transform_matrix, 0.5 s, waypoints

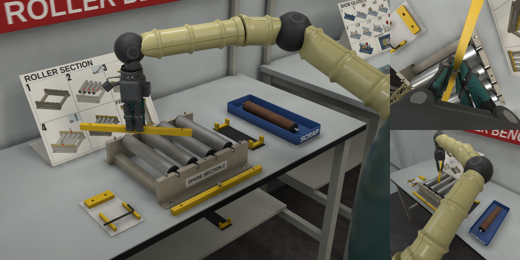R 839 120 158, 0 0 -100, 52 -86 -1, 15. Camera -58 959 783, 55 -69 -47, -78 -62 -1
matrix: 0.856 0.517 -0.004 0.839 0.517 -0.856 0.005 0.120 -0.001 -0.006 -1.000 0.158; gripper: 0.015

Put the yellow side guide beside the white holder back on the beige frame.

matrix: 0.418 0.908 -0.002 0.878 0.908 -0.418 0.001 0.032 0.000 -0.002 -1.000 0.158; gripper: 0.000
